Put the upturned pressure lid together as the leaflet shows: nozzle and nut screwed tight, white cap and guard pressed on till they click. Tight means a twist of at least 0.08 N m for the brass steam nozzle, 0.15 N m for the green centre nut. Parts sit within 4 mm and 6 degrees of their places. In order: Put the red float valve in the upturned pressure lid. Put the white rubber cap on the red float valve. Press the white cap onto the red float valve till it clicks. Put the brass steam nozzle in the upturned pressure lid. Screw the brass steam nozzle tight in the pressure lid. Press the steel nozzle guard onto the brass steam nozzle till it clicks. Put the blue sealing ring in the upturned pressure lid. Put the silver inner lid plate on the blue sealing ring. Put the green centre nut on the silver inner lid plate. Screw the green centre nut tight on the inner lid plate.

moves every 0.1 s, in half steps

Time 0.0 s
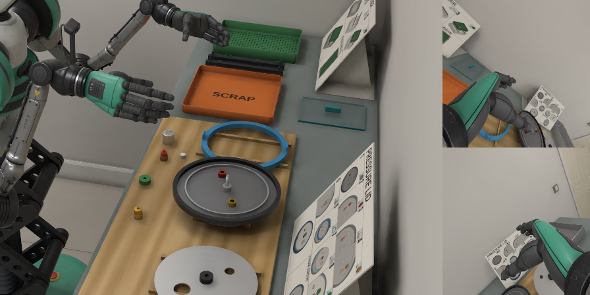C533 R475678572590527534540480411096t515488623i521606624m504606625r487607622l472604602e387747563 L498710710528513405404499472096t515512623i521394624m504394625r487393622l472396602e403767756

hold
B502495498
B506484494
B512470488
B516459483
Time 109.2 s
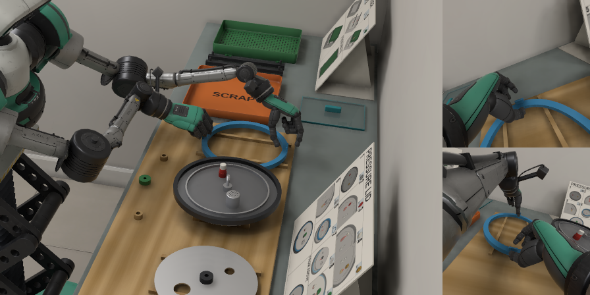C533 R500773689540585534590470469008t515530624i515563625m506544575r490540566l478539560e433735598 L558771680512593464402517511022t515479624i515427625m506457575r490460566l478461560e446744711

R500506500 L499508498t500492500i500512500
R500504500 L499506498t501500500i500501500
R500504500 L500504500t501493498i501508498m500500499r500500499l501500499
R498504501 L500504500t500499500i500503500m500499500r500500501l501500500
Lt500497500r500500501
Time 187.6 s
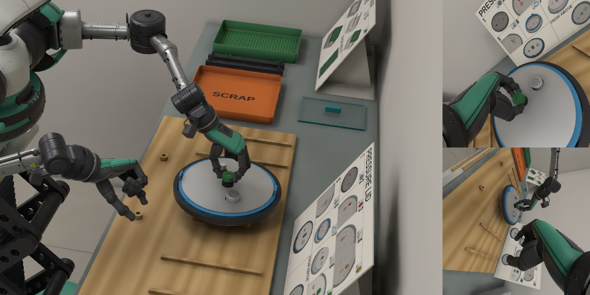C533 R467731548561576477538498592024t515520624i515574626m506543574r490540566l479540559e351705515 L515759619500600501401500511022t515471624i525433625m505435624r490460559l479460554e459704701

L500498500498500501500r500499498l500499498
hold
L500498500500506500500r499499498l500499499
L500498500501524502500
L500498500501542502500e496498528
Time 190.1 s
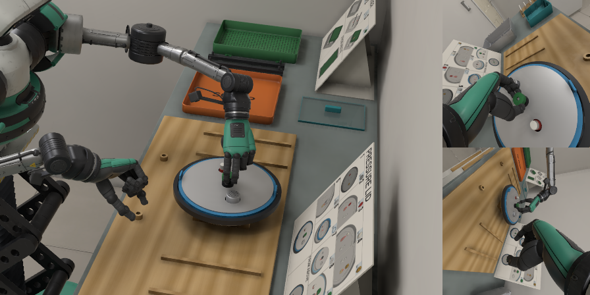C533 R467731548561576476538498592024t515520624i515574626m506543574r490540566l479540559e351705515 L517759619500600500493500600022t518472624i524434625m506437624r490457556l478458550e459713701

Lt496472489
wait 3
Lt497475491i498514496m500508497
L497496499t498488497i499507499m500503499
Lt500501500i500499500m500499500
L497496499t500501500
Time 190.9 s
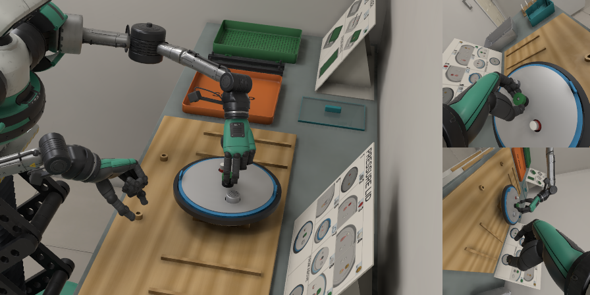C533 R467731548561576476538498592024t515520624i515574626m506543574r490540566l479540559e351705515 L516758619500600500490500599024t516473624i524433626m506436625r490457556l478458550e459713702

L498496501t500501500i500498500m500498500
Lt500501500i500498500m500498500
Lt500503500i500496500m500497500
Lt500507500i500494500m500492500r500502504l500502504
Lt499506500i500496500m500494500r500501504l500501503
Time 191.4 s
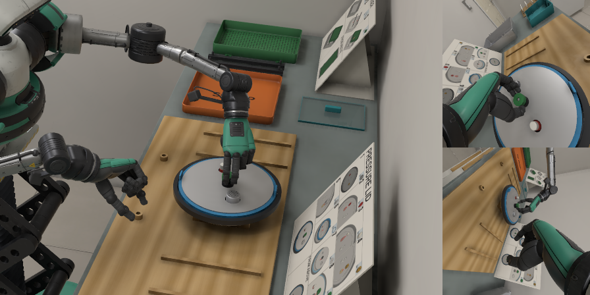C533 R467731548561576476538498592024t515520624i515574626m506543574r490540566l479540559e351705515 L516758619500600500490500600034t516478624i524428626m506430625r490458557l478459551e459713702

Lt499503500r500502507l501502505
Ll500501502
L500488500r500500503l500500502
L499470503r500500502l500500502
L493454519501500496500r500500502
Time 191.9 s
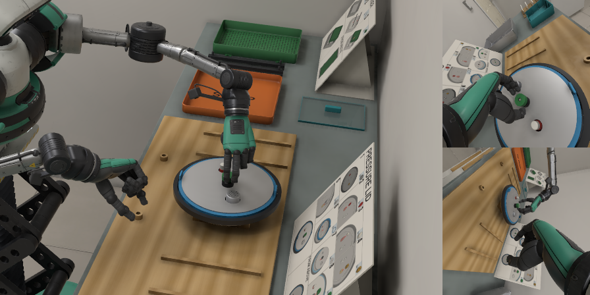C533 R467731548561576477538498592024t515520624i515574626m506543574r490540566l479540559e351705515 L516755619500600500490500600040t515481624i524426626m506427625r490459564l478460556e459712702

L485448545501500491500l500500502
L477448572501500485500r500500501
L470450596502502479500l501500501e469480613
L463456608502502474500e453480624
L460466613501502470500e437488625
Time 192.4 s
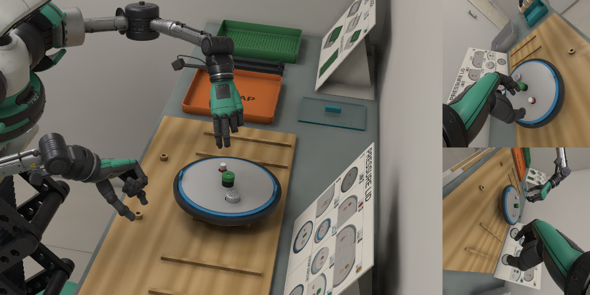C533 R467731548561576477538498592024t515520624i515574626m506543574r490540566l479540559e351705515 L510742639517599501491501600040t515481624i524426626m506427625r490460566l479460559e452707728

L460474618502504468500l500501501e421496622
L458480620502504468500e408498613
L458484620502504468500e396498602
L460486620504502467500e384496591
L462488613503502470500e379490576
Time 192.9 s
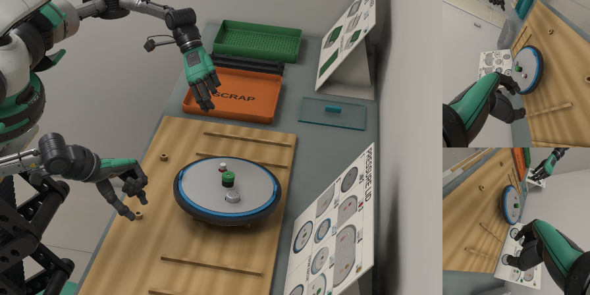C533 R467731548561576477538498592024t515520624i515574626m506543574r490540566l479540559e351705515 L500736671547588502494501600040t515481624i524426626m506427625r490460566l478461559e426706757

L465490601503504476500
L472490589502502480500
L476492575501502485500
L481494560501502489500
L489496543502500493500
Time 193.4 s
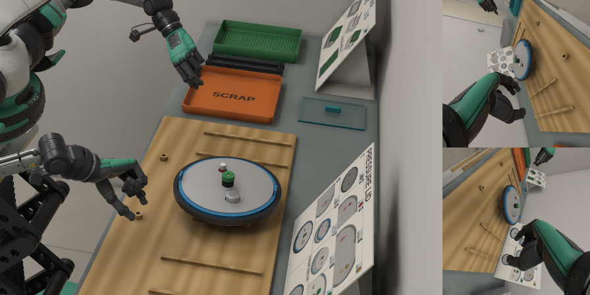C533 R467731548561576477538498592024t515520624i515574626m506543574r490540566l479540559e351705515 L493733693563578501496501600040t515481624i524426626m506427625r490460566l478461559e399703768

L493498525
L497498511
hold
L501500502500500500500
hold
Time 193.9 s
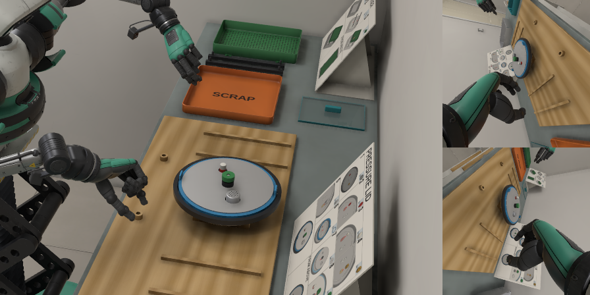C533 R467731548561576477538498592024t515520624i515574626m506543574r490540566l479540559e351705515 L492732697564577502496501600040t515481624i524426626m506427625r490460566l478461559e396703768

hold
hold
hold
hold
hold
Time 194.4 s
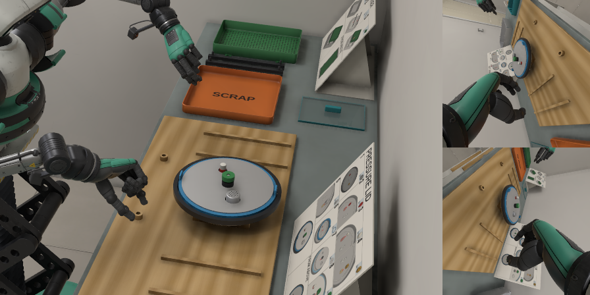C533 R467731548561576477538498592024t515520624i515574626m506543574r490540566l479540559e351705515 L492733697564577502496501600040t515481624i524426626m506427625r490460566l478461559e396703768

done
